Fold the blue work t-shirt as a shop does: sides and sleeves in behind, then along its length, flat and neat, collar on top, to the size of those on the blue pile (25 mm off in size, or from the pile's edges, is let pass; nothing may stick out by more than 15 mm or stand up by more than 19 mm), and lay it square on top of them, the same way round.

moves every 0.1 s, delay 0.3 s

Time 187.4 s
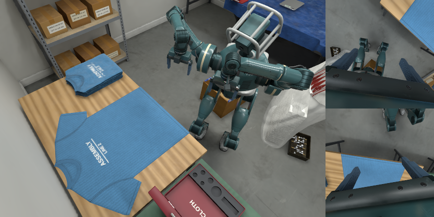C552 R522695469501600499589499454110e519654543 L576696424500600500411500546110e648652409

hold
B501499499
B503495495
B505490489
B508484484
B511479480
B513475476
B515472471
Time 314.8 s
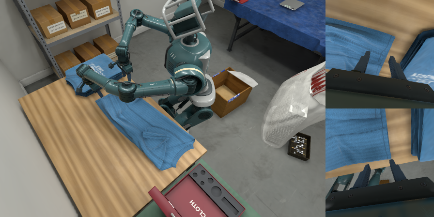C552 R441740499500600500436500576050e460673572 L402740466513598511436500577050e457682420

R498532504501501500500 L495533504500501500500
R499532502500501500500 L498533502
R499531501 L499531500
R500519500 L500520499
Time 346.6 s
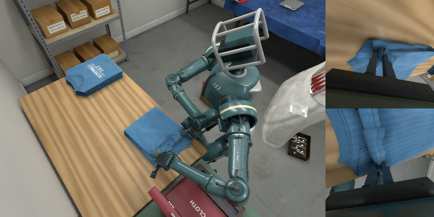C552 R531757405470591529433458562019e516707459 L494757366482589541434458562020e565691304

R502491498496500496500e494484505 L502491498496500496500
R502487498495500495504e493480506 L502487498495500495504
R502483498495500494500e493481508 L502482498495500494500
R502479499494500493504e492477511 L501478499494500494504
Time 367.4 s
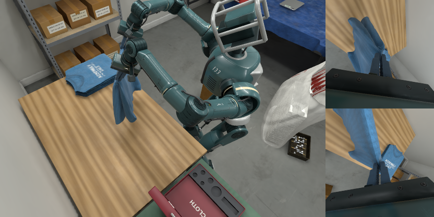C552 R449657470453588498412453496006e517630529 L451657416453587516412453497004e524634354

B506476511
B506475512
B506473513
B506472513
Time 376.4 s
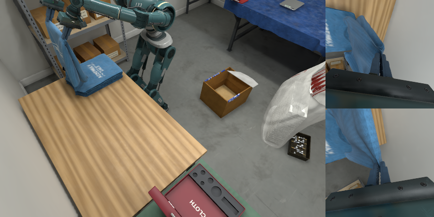C552 R335658531456581462438442447006e367634624 L370657490445580476438442447004e471637505

R482505484496500505500 L481505485496500504500
R481505485496500504500 L482505485496500505500
R481505485496500504500 L482506484496500505500
R482505486496501504500 L482506485497500504500
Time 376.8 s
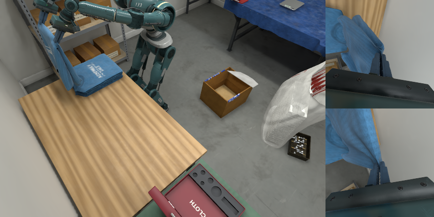C552 R326658525451577459441436450005e368636619 L361658484441576473441436450004e464640508

R489508490 L488508491498500503500
R495510495499500502500 L494510496
R498511498 L498512498
R498512499 L499512499
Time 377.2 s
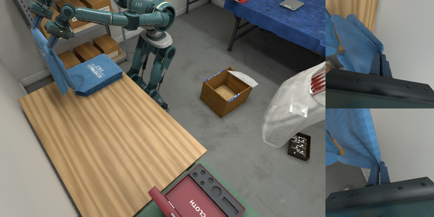C552 R318661519447572455445430454005e369640613 L353661477436571469445430454004e457644511

R500513500 L501512500
R503512502500500499500 L503512502500500499500
R505511504 L504512503
R504512504 L504511503
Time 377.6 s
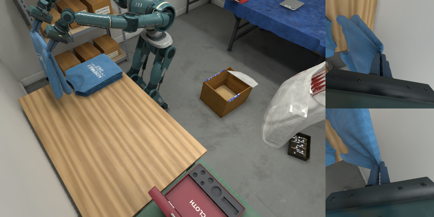C552 R316666517446571455446429454005e368643613 L351666476435569468446429454004e457646510

R504512503501500500500 L504511502501500500500
R504511503501500499500 L504511502
R503507502 L503507502
hold
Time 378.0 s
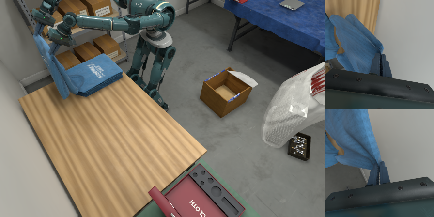C552 R318671518446571454446430454005e366644616 L353671477436570468445430454004e460648508

hold
hold
hold
hold
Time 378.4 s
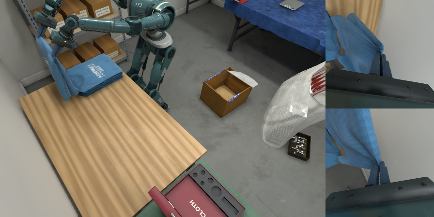C552 R319674519447572455445431454005e365645617 L354674478436571469445430454004e462649506

L500499500
hold
L500499500
hold
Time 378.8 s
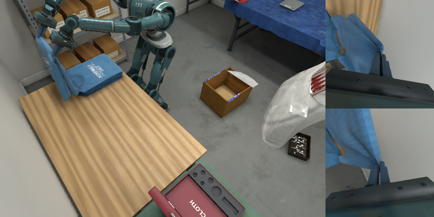C552 R319674519447572455445431454005e365645617 L354674478436571469445430454004e461649506

L500499500
hold
hold
hold
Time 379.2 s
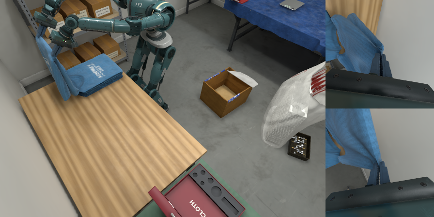C552 R319674519447572455445431454005e365645617 L354674478436571469445430454004e461649506

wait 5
R495503496 L496504497
R491507493 L492509494500500499500
R494512494500500501500 L493513495
R498513498 L497514498
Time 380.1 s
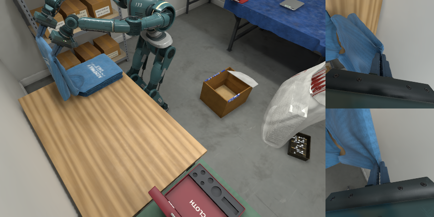C552 R319674519447572455445431454005e365645617 L354674477436571469445430454004e461649506

R501508500 L501508500
hold
hold
hold
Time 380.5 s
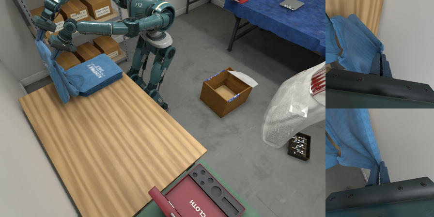C552 R316679517446572455445430454005e365647614 L351679476437571469444431454004e458651507

hold
hold
B498500500
B489501500
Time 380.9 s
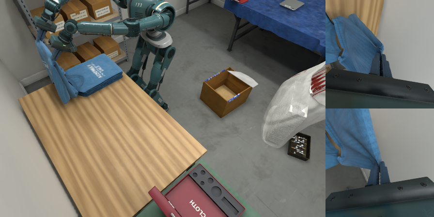C552 R317679517446572455445430454005e365648614 L351680476437571469444431454004e459652507

B474503500
B461504500
B456505499
B460504499
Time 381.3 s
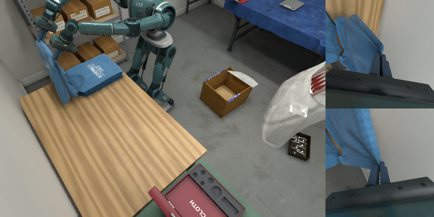C552 R318680519447572456445431454005e367648615 L353680477437572470444431453004e460652508

B473503500
hold
hold
hold
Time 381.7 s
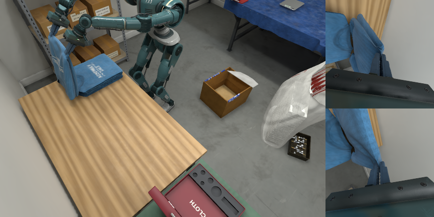C552 R334679530446571455445430454005e381648626 L368679488437571469445431454004e474652518

hold
hold
hold
hold
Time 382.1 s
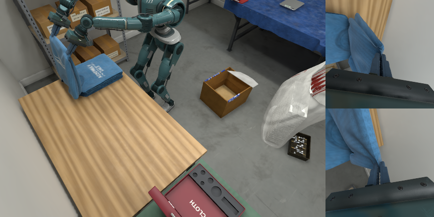C552 R334680530447572455445430454005e383648627 L369680488437571470444431454004e476652519

hold
hold
hold
R500500500 L500500500
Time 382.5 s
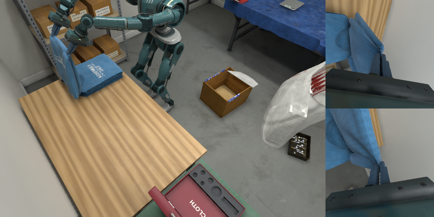C552 R334680530446572455445430454005e383648627 L369680488437571469444431454004e476652519

hold
hold
hold
hold
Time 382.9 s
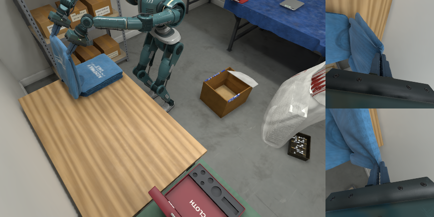C552 R334679530446572455445430454005e383648627 L369680488437571469444431454004e476652519

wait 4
R506504505 L506503504
R512508510 L512507509500500501500
R514509512 L515508511
R514508512 L514508511
R514509512 L513509511500500500500
R514509512 L513509511
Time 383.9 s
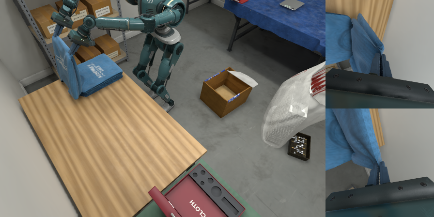C552 R337682532446571455445430454005e381647630 L372682491436571469445431454004e480652517

R513511510 L513510510
R511512509 L512511509
R511514509 L511513509
R511514510 L510513510
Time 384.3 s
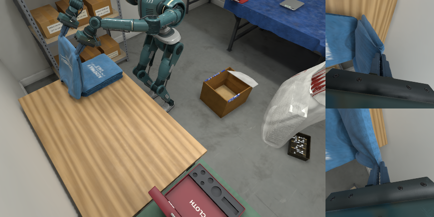C552 R343686537446571455445430454005e378647637 L378686496436571469445430454004e487651513

R511513510 L511513509
R510513509 L511513509
R511513509 L511513509
R511513510 L511513509
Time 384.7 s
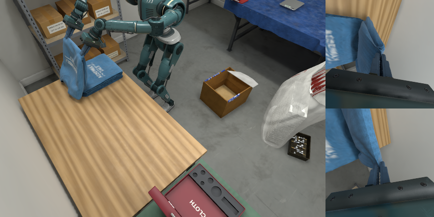C552 R348692541446572455445430454005e376648641 L383691500436571470445431454004e492652510

R510513509 L510513509
R509513509 L510513509
R509513509 L510514508
R510514508 L510513508
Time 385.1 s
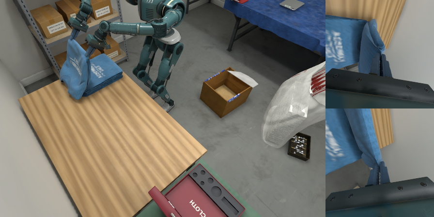C552 R353697545447572455445430454005e375649644 L388697504436571470445431454004e496654508

R510514508 L509513508
R510513509 L509513508
R510512509 L510513509e506501498
R509512508 L509512508
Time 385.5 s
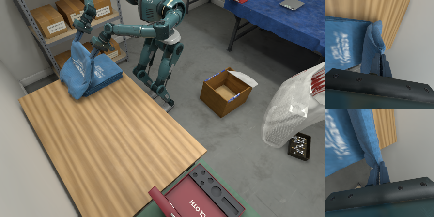C552 R357703549447572455445430454005e374651647 L392703507436571470445431453004e499656506

R505508505 L506507504
hold
R500500500 L500500500
hold
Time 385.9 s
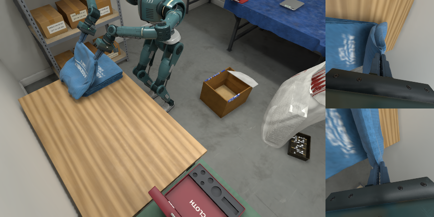C552 R362708552447572455445430454005e373653649 L396708511437571470445431453004e501657505

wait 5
R504506503 L504506504499500501500
R509512507e499501503 L508512508
R510514509 L510514509
R510512509 L511513508
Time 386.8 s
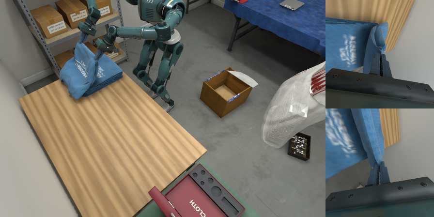C552 R362709552447572455445430454005e373653649 L396709511437571470445431453004e502657505

R510514509500501499500 L511514508
R510514509 L510514509
R510514509 L510514509
R510514509 L510514509
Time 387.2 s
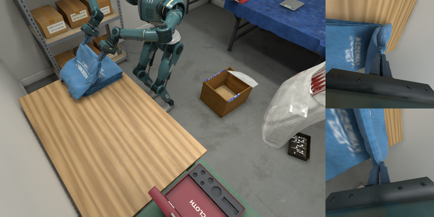C552 R366714556447572455445430454005e372654650 L400714514436570469445430454004e504660504

R510514509 L510514508
R511514509 L510514509
R510514509 L511514509
R510514509 L511514509
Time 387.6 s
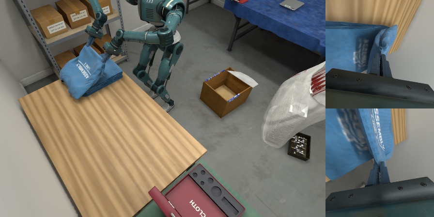C552 R370720559447572455444431454005e371657651 L405720518436571469445430454004e505663504

R511514509 L510515509e500504500
R511514509 L510514509e500504500
R510514509 L510514509499500500500
R510515509 L511515509
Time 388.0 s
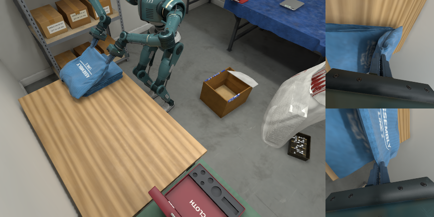C552 R375726563447572455444431454005e371661651 L410726522436571469445430454004e507667503

R511514509 L511515508
R511514509 L511514509
R510514509 L510514509
R510514509e501505496 L510513509
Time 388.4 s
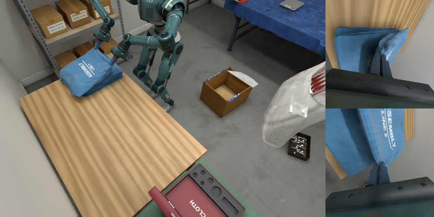C552 R379732567447572455444431454005e370664651 L414732526436570469445430455004e507670503

R510513509e501505496 L510513509
R510511508e500508498 L510512508
R506507505 L507508505
hold
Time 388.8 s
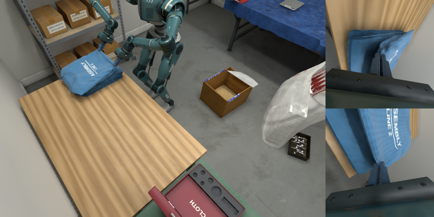C552 R384739571447572455444431454005e370667650 L419738530436570469445430454004e509675503

hold
hold
hold
hold
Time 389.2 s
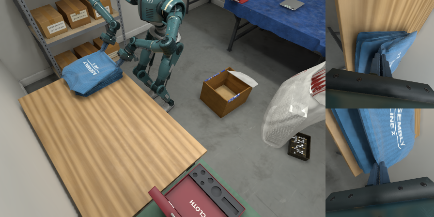C552 R387742573447572455444431454005e371670649 L421742532436571469445430454004e509677503

R504504503500500501500 L504504503501499500500
R508509506 L507508506
R509510507 L509509508
R507507507 L508507507
R505504504 L505504504
hold
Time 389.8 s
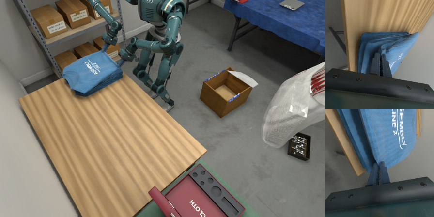C552 R389744575447572455445430454005e371671648 L423744533437571469445431453004e509679503

R500500500
hold
hold
hold
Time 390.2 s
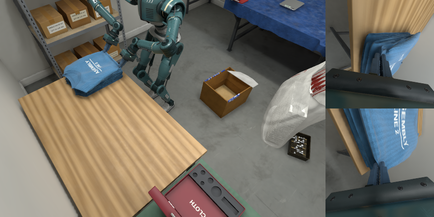C552 R390746576446572455445430454005e371673648 L425745535436571469445430453004e510680503

L501501500
hold
hold
L500501500
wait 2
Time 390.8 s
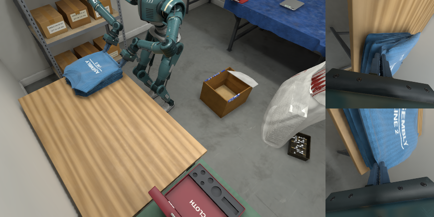C552 R390745576446572455445430454005e371673648 L425746535436571469445430453004e510681503

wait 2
R501501500500500500511 L501500500500500500512
R501501501500499500519 L501500500500501500520
R501500501 L501500500
R501498501500500500511 L501498501500500500515
R503496502 L503495503
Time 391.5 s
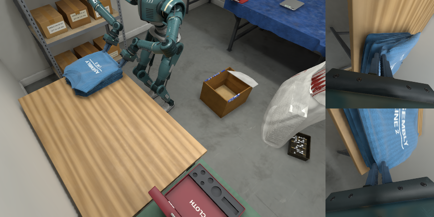C552 R390746576447572455445430454015e371673648 L425746535436571469445430454010e510681503

R505493505501500500505 L505492504501500499506e500494500
R509488508502500498500 L508488507502500498500e502488498
R511483510502500497506 L510484509502500497506
R510476509503500497500 L510476509502500497500
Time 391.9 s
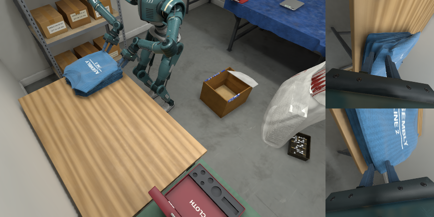C552 R391745577447572455445430453035e371673648 L426744536436571470445431454034e511680503

R508469507503500497500e499476507 L508468507503500497500
R504461504504500496500e501470509 L504460503504500496500
R500457500505500495500e501469513 L500456500505500495500
R495455496505500495500e503470513 L495454496505500494500
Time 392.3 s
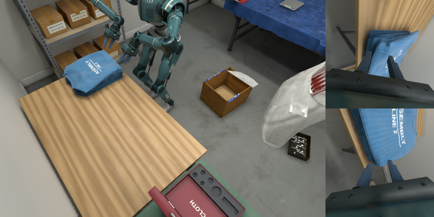C552 R396736581450576458442435451041e370668650 L430736539439574472442435451042e512675502

R491455492505500495500e504472512 L490454492505500494500
R487457489505500495500 L487456490505500494500
R485459487504500494500 L485459488504500495500
R484462486504500494500 L484463486504500495500
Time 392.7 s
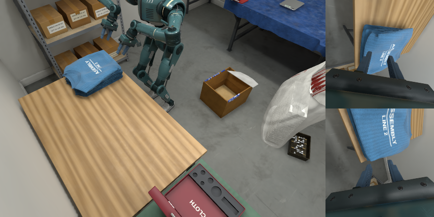C552 R395717580456582463438442447041e371655655 L430717538445580477437442447042e515662502

R485467487504500495500 L485468486504500495500
R491480491503500497500 L490480492503500497500
hold
L500500500500500500500
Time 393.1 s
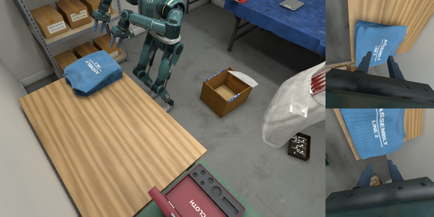C552 R388699575463587468433451444041e373647659 L423699533452586482433451444042e514653504

hold
hold
hold
R499501500
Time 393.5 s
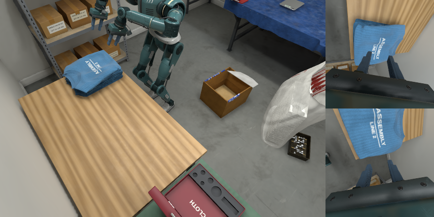C552 R387696573465588470432453443041e373645658 L421696531453587484432453443042e512651505

hold
R499501500
hold
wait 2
R501514501500500501508 L500515502500500500508e500502499
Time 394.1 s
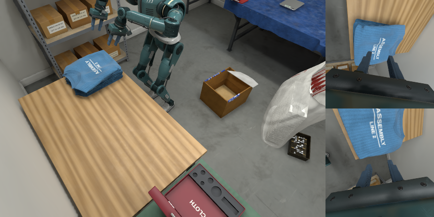C552 R386697573464588470432453443041e373646658 L421696531453587484432453443042e512651505

R503529501 L501530503
R504536501499500501500 L501538504499500501500
R504536502 L502537504
R504536503499500501500e497514496 L502537505
R504537502e498515493 L502537504499500501500
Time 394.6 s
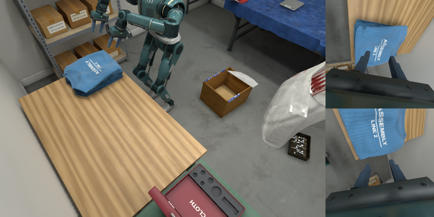C552 R387703573464588470433453443049e373648657 L422702532453587484432453443050e512652504

R504537502e498516493 L502537504
R504536502499500500500 L502536505
R504536503499500501500 L502536505499500501500
R504537502 L502537504e495518499
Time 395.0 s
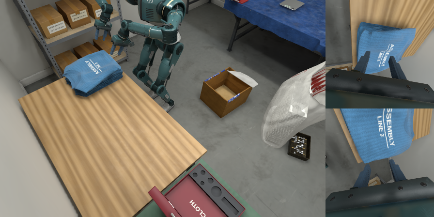C552 R389719574462587469433451444049e371655655 L422719534452586483433451444050e510660503

R502538501 L502539503e494518500
R501537501 L501538501
R500530501 L500531500
R500519500 L500520500
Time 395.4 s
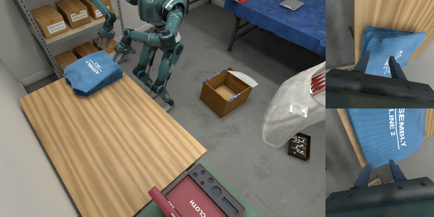C552 R391735575461587468434450444049e370663652 L423735536451585482434450444050e508668503

R500511500 L501510501
L500503500
hold
hold
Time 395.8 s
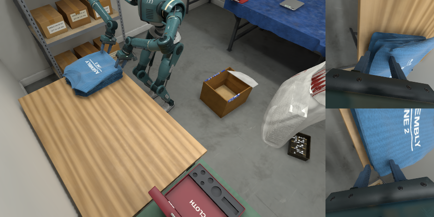C552 R391748576461587468434450444049e370671650 L424748536451585482434450444050e506676503

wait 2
R500499500
hold
R500499500
hold
